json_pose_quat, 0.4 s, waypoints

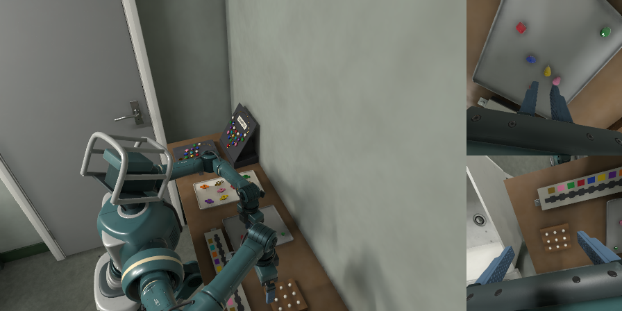R 353 -326 237, 0 0 -100, 0 100 0, 110. L 435 -3 59, 0 0 -100, 36 -93 0, 22. Base. Camera 157 -792 1124, 21 75 -63, 95 -31 -5
{"right": {"position": [0.353, -0.326, 0.237], "rotation": [0.000, 0.000, 1.000, 0.000], "gripper": 0.110}, "left": {"position": [0.435, -0.003, 0.059], "rotation": [0.001, -0.983, -0.185, 0.002], "gripper": 0.022}, "base": [0.000, 0.000, 0.000]}

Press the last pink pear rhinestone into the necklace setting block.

{"left": {"position": [0.442, -0.028, 0.052], "rotation": [-0.003, -0.982, -0.187, 0.000]}}
